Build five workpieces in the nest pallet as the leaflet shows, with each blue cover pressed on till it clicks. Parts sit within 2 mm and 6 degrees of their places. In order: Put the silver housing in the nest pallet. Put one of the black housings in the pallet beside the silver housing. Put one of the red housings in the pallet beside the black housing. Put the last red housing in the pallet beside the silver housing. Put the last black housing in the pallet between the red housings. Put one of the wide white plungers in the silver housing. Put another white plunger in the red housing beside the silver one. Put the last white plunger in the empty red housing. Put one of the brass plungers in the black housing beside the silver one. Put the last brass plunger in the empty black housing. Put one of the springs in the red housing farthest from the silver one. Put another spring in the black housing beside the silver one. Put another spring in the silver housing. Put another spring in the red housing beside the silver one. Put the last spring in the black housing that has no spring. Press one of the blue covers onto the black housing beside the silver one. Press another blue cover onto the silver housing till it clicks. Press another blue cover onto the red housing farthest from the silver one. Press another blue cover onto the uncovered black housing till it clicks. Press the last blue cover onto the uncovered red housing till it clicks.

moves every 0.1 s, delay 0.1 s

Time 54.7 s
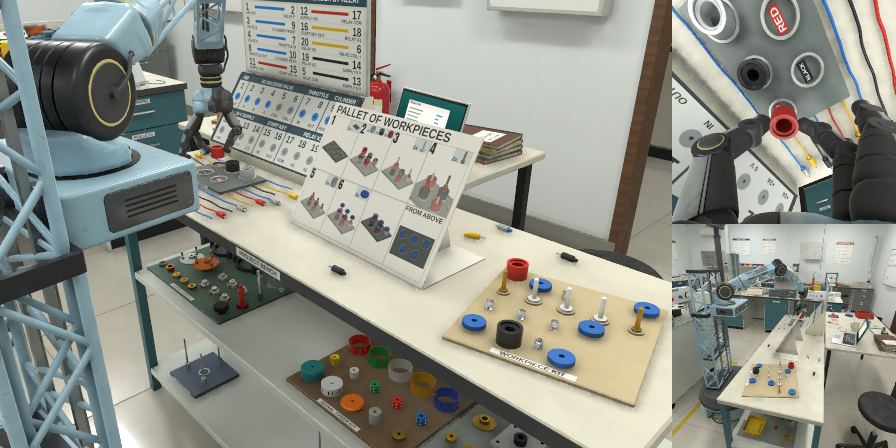C524 R416626669500600500401499490034t500470675i530597676m500528677r470595676e438496572

hold
hold
hold
hold
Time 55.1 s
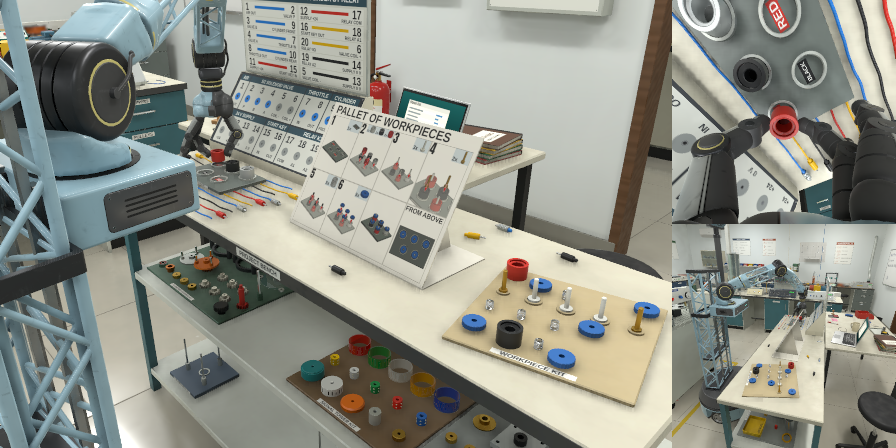C524 R416628669500600500401500490034t500470675i530597676m500528677r470595676e438497573

hold
R501500499
R501501499
R501502500
R501502501
R500503501
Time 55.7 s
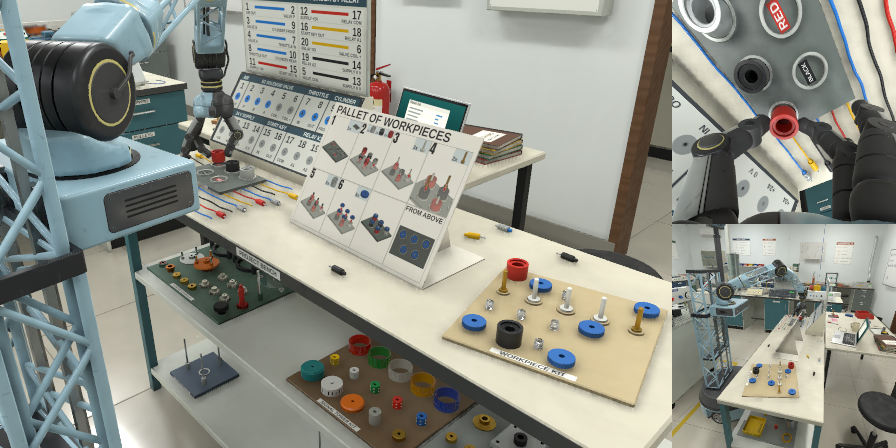C524 R416628668500600500400500490034t500470675i530597676m500528677r470595676e438497573

R500503501
R500504500
R501504499
R501504499
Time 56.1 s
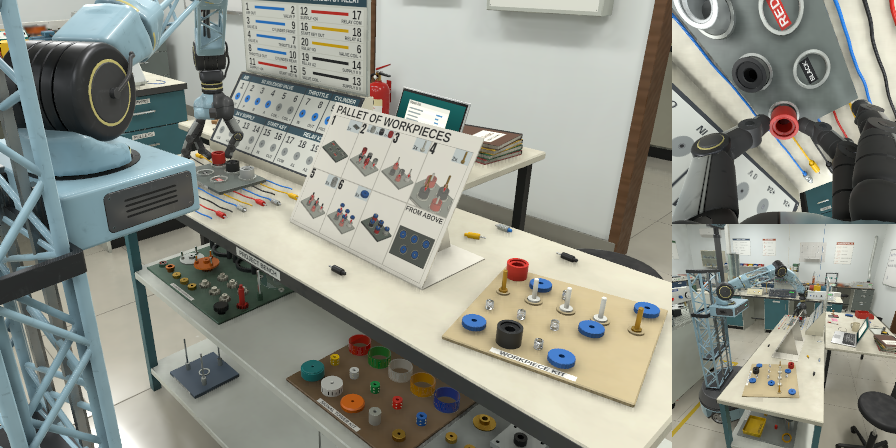C524 R416630669500600500400500490034t500470675i530597676m500528677r470595676e438499573

R500504499
R500504500
R500504500
hold
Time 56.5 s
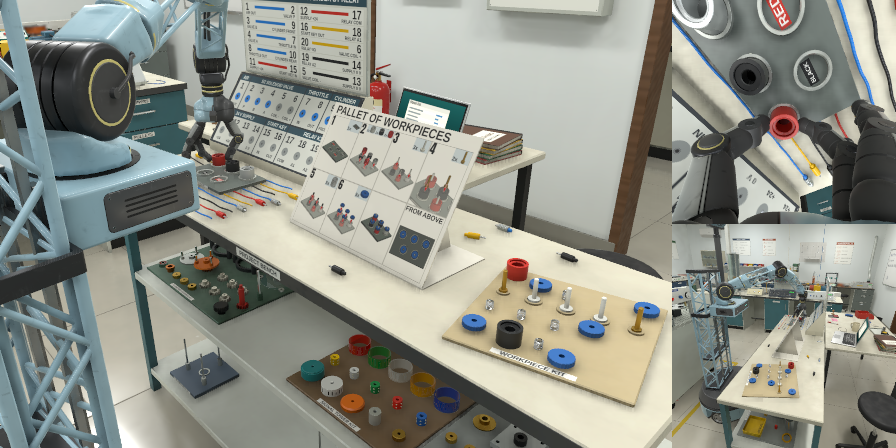C524 R416631669500600500400500490034t500470675i530597676m500528677r470595676e438500574

R500502500
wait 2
Rt500509498i500499500m500486497
Rt500504499m500494499
Rt500499500i500501500m500500501
Ri500501500m500501500
